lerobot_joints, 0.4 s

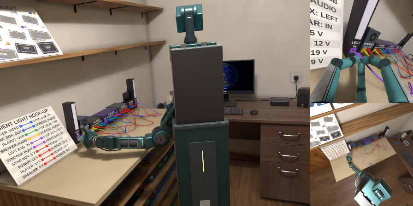R joints -94 26 70 104 26 -7, 213 620 899, 86 49 -10, 48 -87 -12, 3, tips 0 -13 152, 8 4 149, -7 4 148. Torso joints 575. Base. Camera -1206 154 1426, 97 3 -25, 1 -100 -9
{"j1.pos": -94.2, "j2.pos": 26.2, "j3.pos": 70.5, "j4.pos": 104.2, "j5.pos": 25.7, "j6.pos": -6.8, "grip.pos": 2, "thumb_x.pos": 0.0, "thumb_y.pos": -12.9, "thumb_z.pos": 151.8, "index_x.pos": 7.7, "index_y.pos": 4.4, "index_z.pos": 148.7, "middle_x.pos": -6.8, "middle_y.pos": 3.9, "middle_z.pos": 147.9, "t1.pos": 574.9, "forward.pos": 0.0, "left.pos": 0.0, "turn_left.pos": 0.0}

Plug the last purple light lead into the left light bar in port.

{"j1.pos": -92.0, "j2.pos": 33.2, "j3.pos": 57.7, "j4.pos": 106.4, "j5.pos": 27.4, "j6.pos": -10.3, "grip.pos": 1, "thumb_x.pos": 0.0, "thumb_y.pos": -12.4, "thumb_z.pos": 151.6, "index_x.pos": -4.0, "index_y.pos": -2.4, "index_z.pos": 141.0, "middle_x.pos": 8.1, "middle_y.pos": -5.0, "middle_z.pos": 136.0, "t1.pos": 574.9, "forward.pos": 0.0, "left.pos": 0.0, "turn_left.pos": 0.0}
